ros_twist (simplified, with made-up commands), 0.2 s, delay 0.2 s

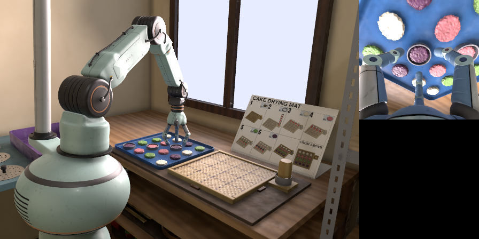R 520 163 856, -1 0 -100, -26 96 0, 68, tips 0 -42 147, 36 21 146, -36 21 147. Base. Camera -440 -858 1349, 67 70 -26, 73 -69 2

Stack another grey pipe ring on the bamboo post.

twist: {linear: {x: 0.002, y: -0.004, z: -0.021}, angular: {x: 0.00, y: 0.00, z: 0.00}}
gripper: {position: 0.068}
thumb: {thumb_x: 0.000, thumb_y: 0.000, thumb_z: 0.000}
index: {index_x: 0.000, index_y: 0.000, index_z: 0.000}
middle: {middle_x: 0.000, middle_y: 0.000, middle_z: 0.000}
cmd_vel: {linear: {x: 0.000, y: 0.000}, angular: {z: 0.00}}
